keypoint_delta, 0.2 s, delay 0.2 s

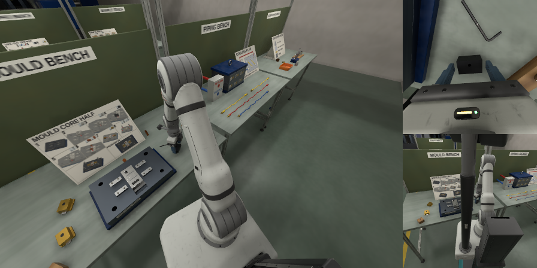R -157 677 525, -1 100 0, 23 0 97, 75. Base. Head -29 47. Camera 714, 0 73 68, 100 0 0

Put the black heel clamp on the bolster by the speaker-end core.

R500500500513499556487499445 B500500500 E500501
